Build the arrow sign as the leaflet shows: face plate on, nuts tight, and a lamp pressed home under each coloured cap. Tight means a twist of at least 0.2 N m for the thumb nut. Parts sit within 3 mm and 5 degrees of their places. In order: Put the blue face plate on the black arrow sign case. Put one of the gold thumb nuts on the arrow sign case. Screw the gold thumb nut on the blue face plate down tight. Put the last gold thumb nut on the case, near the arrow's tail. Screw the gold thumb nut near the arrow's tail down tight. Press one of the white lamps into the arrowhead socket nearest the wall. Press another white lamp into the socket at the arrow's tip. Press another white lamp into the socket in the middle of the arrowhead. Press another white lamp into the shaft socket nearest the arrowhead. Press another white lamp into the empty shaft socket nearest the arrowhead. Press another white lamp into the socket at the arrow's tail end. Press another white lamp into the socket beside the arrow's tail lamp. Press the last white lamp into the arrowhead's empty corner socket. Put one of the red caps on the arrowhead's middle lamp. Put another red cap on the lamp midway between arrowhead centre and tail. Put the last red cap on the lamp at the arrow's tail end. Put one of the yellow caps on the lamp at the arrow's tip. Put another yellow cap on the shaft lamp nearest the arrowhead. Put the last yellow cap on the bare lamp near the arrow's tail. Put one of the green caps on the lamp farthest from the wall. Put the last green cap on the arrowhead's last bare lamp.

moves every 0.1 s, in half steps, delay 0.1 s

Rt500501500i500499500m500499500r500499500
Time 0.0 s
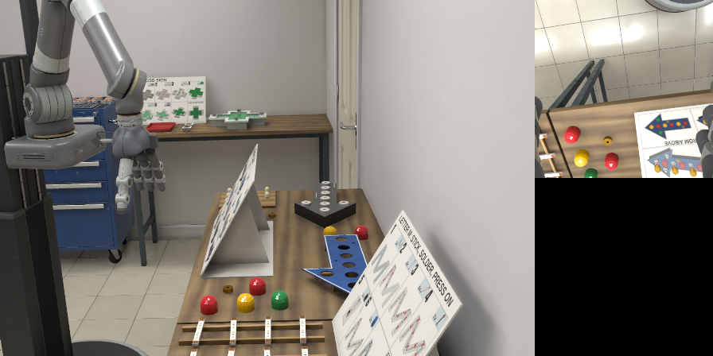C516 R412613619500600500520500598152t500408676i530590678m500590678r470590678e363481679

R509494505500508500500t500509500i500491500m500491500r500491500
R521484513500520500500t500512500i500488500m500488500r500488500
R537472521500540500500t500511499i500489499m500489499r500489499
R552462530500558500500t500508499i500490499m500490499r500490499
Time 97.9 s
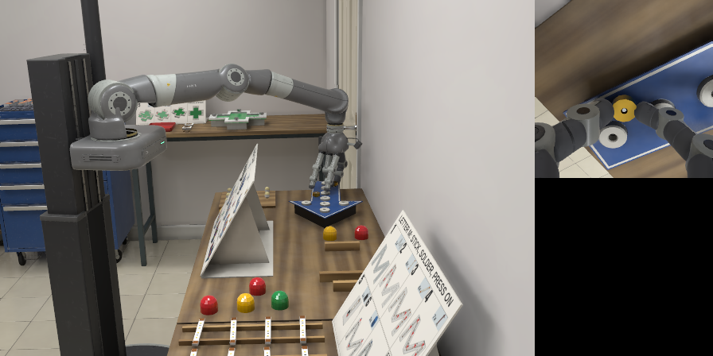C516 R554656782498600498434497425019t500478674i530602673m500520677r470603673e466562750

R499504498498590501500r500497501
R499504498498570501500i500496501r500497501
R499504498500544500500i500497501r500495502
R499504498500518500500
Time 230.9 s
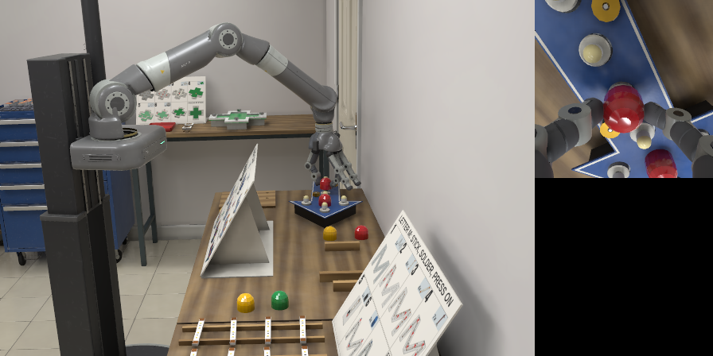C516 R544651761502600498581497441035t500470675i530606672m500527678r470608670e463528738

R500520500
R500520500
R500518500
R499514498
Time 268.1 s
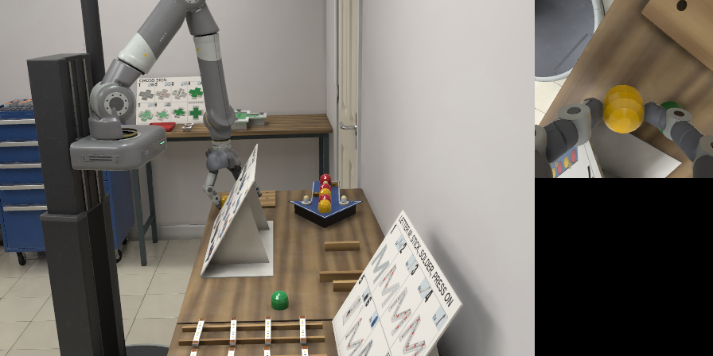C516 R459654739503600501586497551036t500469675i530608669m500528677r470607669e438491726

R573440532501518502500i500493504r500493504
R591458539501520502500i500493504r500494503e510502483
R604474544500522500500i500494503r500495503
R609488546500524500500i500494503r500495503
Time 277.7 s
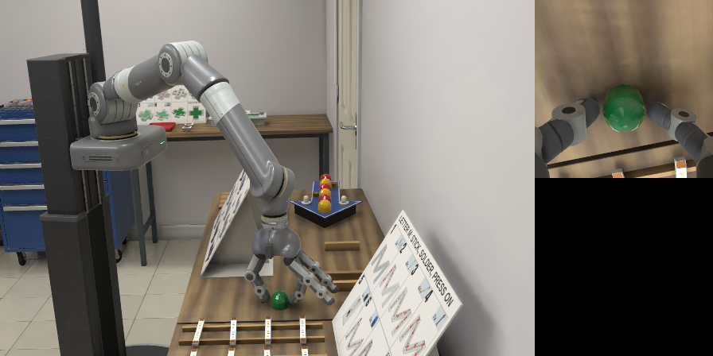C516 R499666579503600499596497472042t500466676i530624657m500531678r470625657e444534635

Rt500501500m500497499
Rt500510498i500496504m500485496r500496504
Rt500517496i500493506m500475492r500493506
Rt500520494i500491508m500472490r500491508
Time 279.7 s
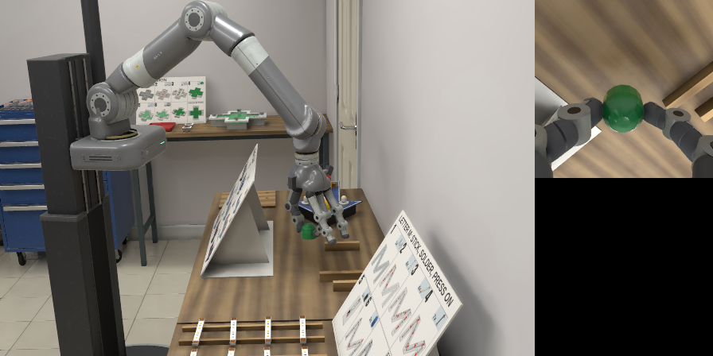C516 R521644635502600498566497425035t500469675i530596675m500527677r470605672e455510673

R527500617500530500500
R522500617500530500500
R519500618500532500500
R514500618500530500500e504496570
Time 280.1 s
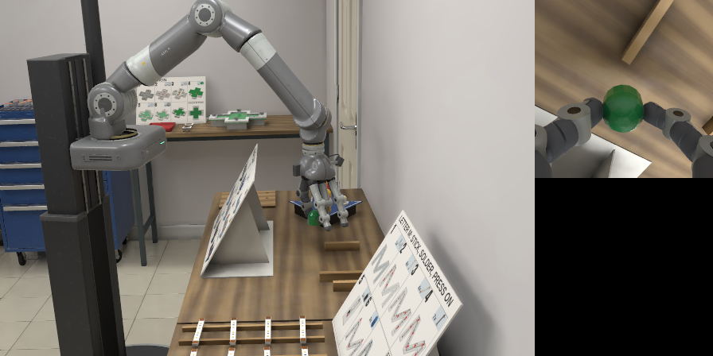C516 R527644661501600497547497412035t500469675i530595676m500527677r470605672e459508690

R510500618500530500500
R503500618500530500500
R500500620500528500500
R495500620500528500500
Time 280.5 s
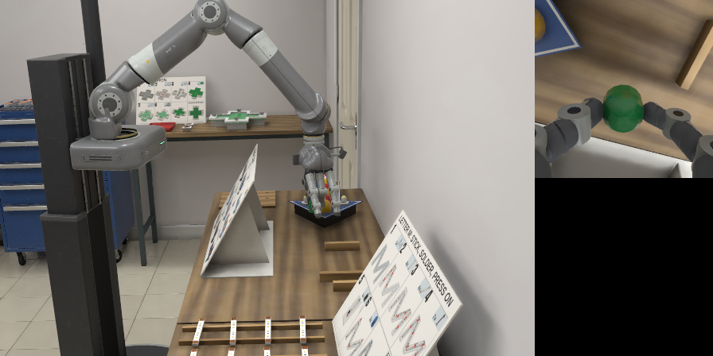C516 R529644687501600496525496403035t500469675i530595676m500527677r470605672e459507707

R492500617500528500500
R491500620502526499500
R491500620502524499500
R490500613501522502500
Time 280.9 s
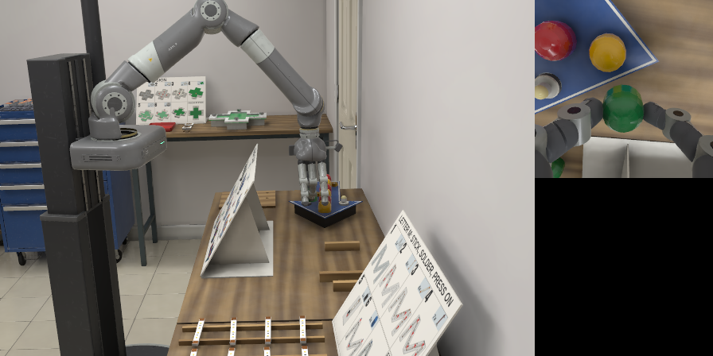C516 R527644714501600497504497400035t500469675i530595676m500527677r470605672e456507723

R492502603501520502500
R494510577500516500500
R495518548500510500500
R498512520
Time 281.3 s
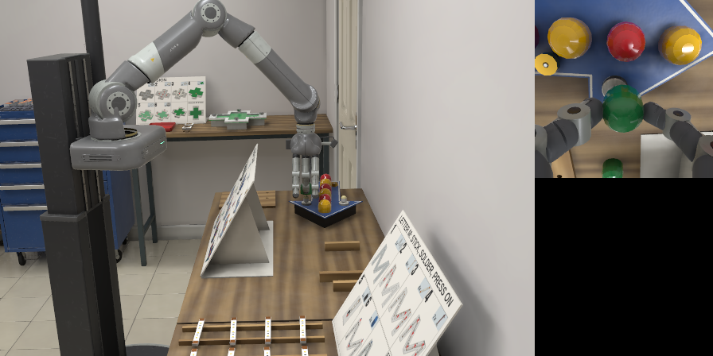C516 R525645732500600497491497401035t500469675i530595676m500527677r470605672e452509736

hold
hold
R501514497
R501528497
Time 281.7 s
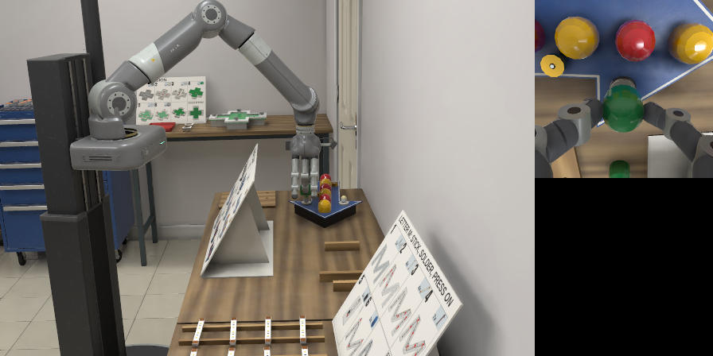C516 R525646735499600497489497401035t500469675i530595676m500527677r470605672e453511738

R502532499
R500528500
R497524499
R499520498
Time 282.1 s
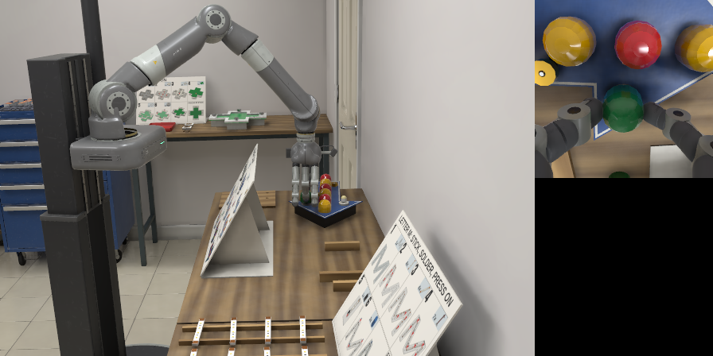C516 R525654735499600497489497401035t500469675i530595676m500527677r470605672e455514738

R502518499
R500516500
R500516500
hold
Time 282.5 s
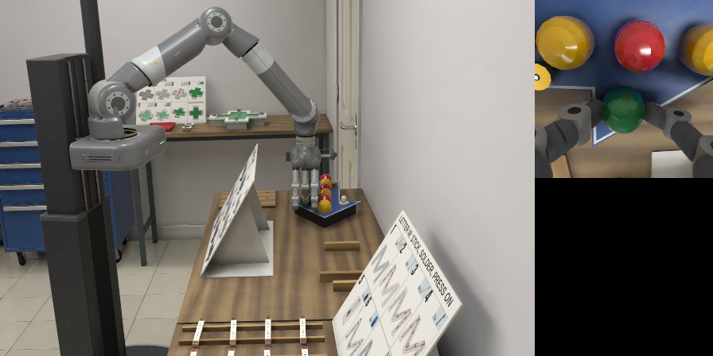C516 R525656735500600497489497401035t500470675i530595676m500527677r470605672e457516738

Rm500471490
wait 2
R502504499
R502496499
R502494499
hold
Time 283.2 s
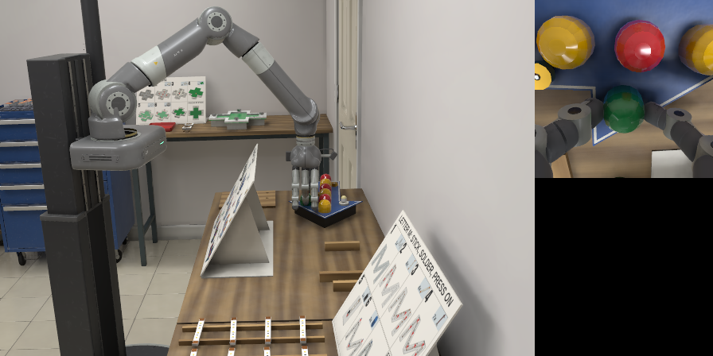C516 R525655735499600497489497401035t500470675i530595676m500528678r470605672e456516738

hold
Rt500514496m500478492
Rt500505499m500492498r500501499
Rt500499500m500501500r500501500
Rt500498500m500502500r500501500
Rt500497500m500503500
R499496498t500496500m500503500
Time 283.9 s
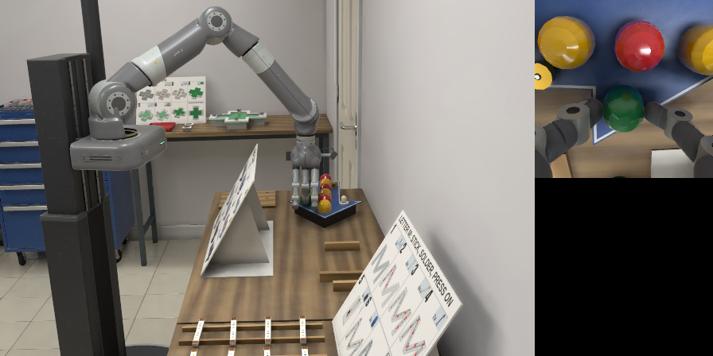C516 R526655735499600497489497401039t500468676i530595676m500530678r470604673e456516738

R499478498t500493500i500515492m500507500r500509494
R496456502500496500500t500495500i500519489m500506500r500515489
R481440511500478500500i500523485m500504500r500512491
R462440519499456503500i500516489r500507494
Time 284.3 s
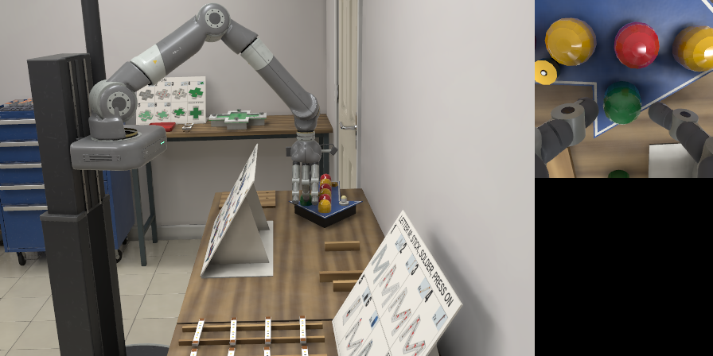C516 R526652735500600497489497401048t500463676i530602673m500535678r470609670e454512738

R444460531498436505500i500511492r500508493
R431484536499422507500i500506495
R427498532497416508500r500506495
R427500523496416506500
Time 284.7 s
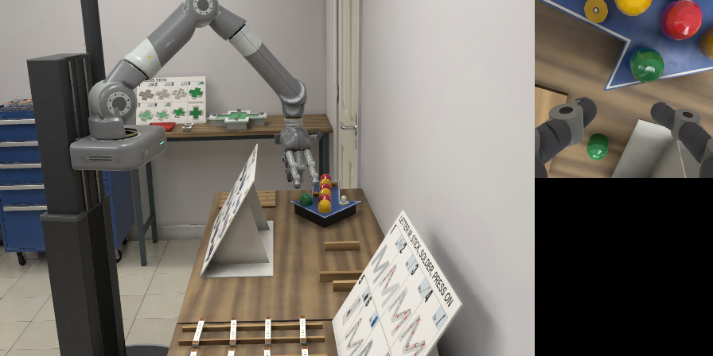C516 R514641741499600496535497407053t500461676i530623658m500537678r470622659e446502736

R427500517496418506500i500503497
R424500507496418506500i500504496
R421502495495418504500
R419504485494420502500
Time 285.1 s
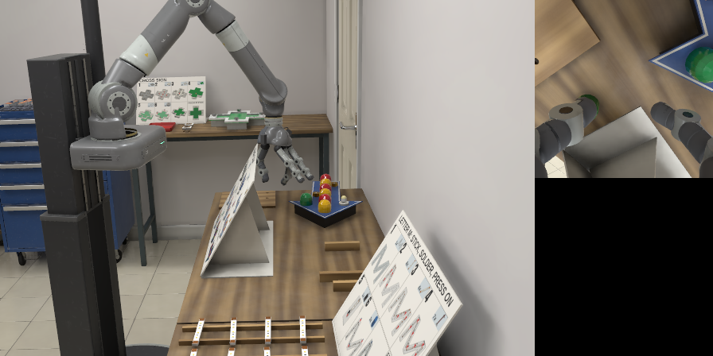C516 R498641745499600492585496447053t500461676i530622660m500537678r470625657e439495733

R421518480494426502500
R428534481494438502500
R452544486496466502500
R477544492498490501500i500505496
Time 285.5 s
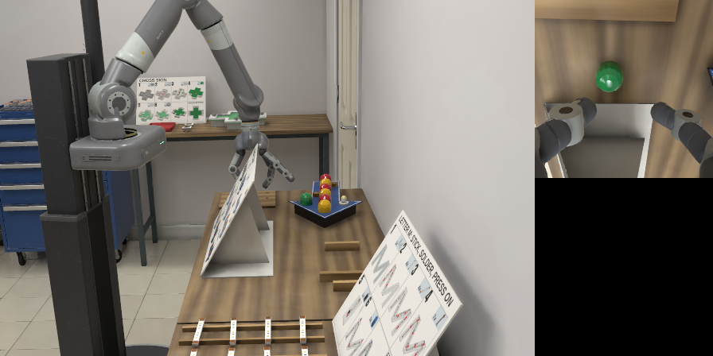C516 R481645741504599489600496501053t500461676i530622660m500537678r470625657e434490732

R494528496
Ri500503497
hold
Ri500499500
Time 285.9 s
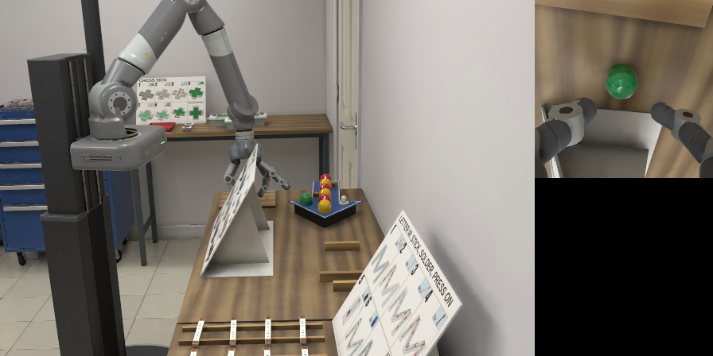C516 R478651740504599488600497506053t500461676i530625656m500537678r470625657e436493734

R500504500
R500520500
R499538498i500501500
R500550500i500500501
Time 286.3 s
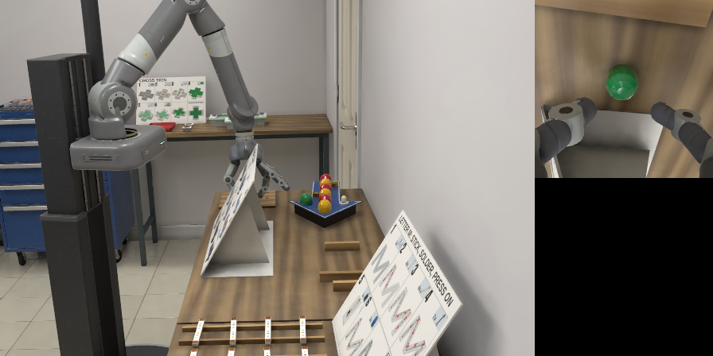C516 R478653740504599488600497506053t500461676i530624657m500537678r470625657e437494735

R500554500i500500501
R500546500
R500532500
R500516500
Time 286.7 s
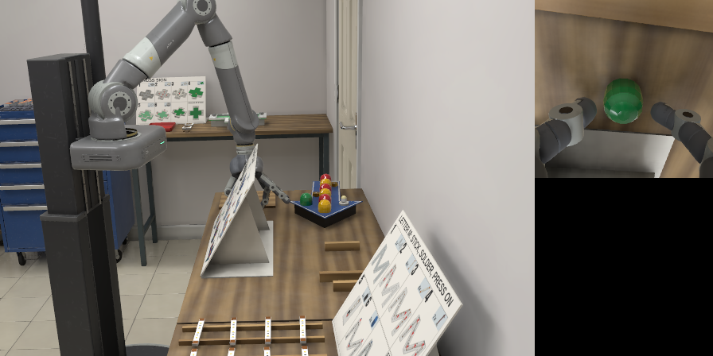C516 R478664740504599488600497506053t500461676i530624657m500537678r470625657e444502740

hold
hold
R497500499t500504500m500495500
Rt500511500m500489500
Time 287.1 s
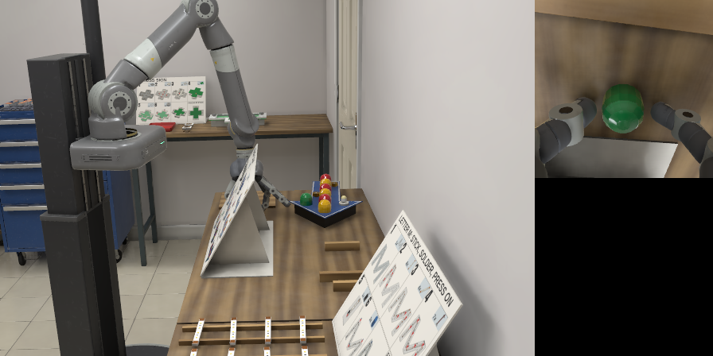C516 R478666740504599488600497506053t500461676i530623658m500537678r470625657e445504741

R500500500t500505499i500500499m500492498r500498502
Rt500502500i500501499m500497500r500499500
Rt500502500m500495499
Rt500510498i500501499m500485496r500497503
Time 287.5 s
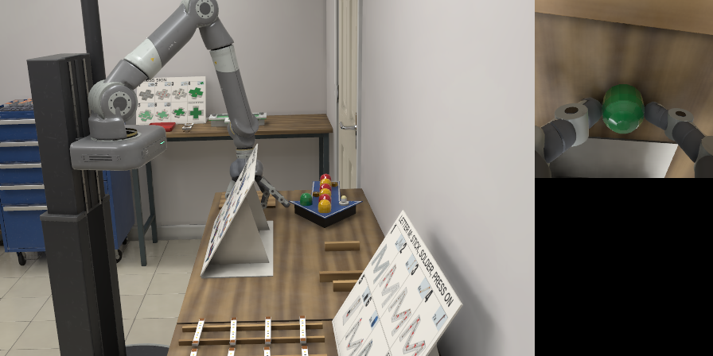C516 R478666740504599488600497506040t500467675i530621660m500530678r470623658e445504741

Rt500518495i500497503m500474491r500494505
Rt500520494i500493506m500472490r500492506
R500496500t500520494i500492506m500472490r500490508
R500474500500496500500i500492506r500494504
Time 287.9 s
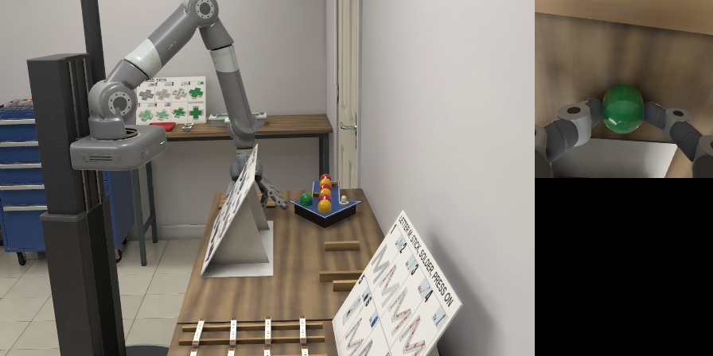C516 R478666740504599488600497506035t500469675i530617664m500527677r470614666e445504741

R500448500500494500500i500493505r500497502
R510426502500486500500t500518494i500494504
R523414508501478502500
R549420518501474502500
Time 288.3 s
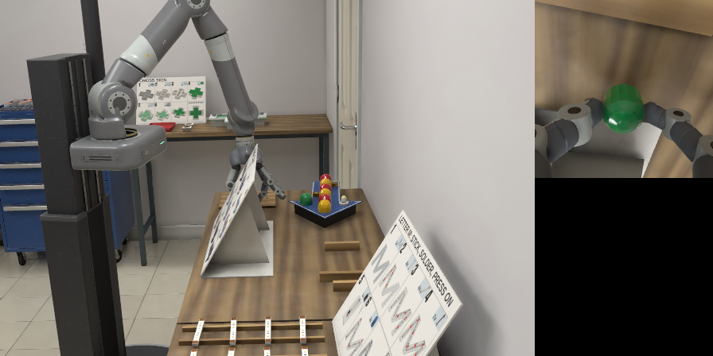C516 R479654740505599489599496514035t500469675i530608670m500527678r470606672e439496736

R576436530500470500500t500517494i500497502m500473490r500502498
R599462538498464501500
R613482540498460501500
R620494531500458500500
